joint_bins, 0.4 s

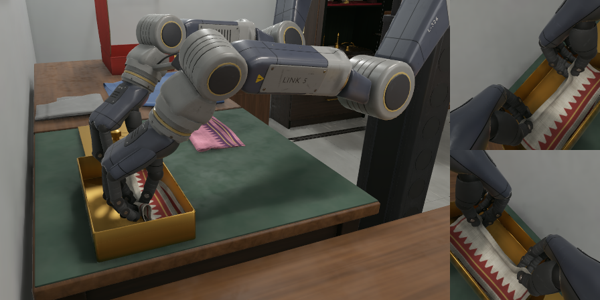R joints -34 50 30 50 -18 -61 0, 650 25 46, -5 7 -100, 98 20 -3, 0, tips 16 43 123, 22 56 125, 4 55 125, -12 50 122, -28 53 109. L joints 3 47 -3 52 21 -69 -26, 665 156 45, -7 -6 -100, -91 41 4, 0, tips 16 -43 123, 21 -56 126, 4 -55 125, -13 -51 122, -28 -52 109. Torso joints 572. Base. Camera 804 659 359, -45 -80 -41, -88 48 1

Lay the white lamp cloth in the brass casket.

130 127 127 122 129 139 128 0 128 128 128 128 128 128 128 128 128 128 128 128 128 128 128 127 128 128 123 128 139 126 0 128 128 128 128 128 128 128 128 128 128 128 128 128 128 128 128 128 128 128
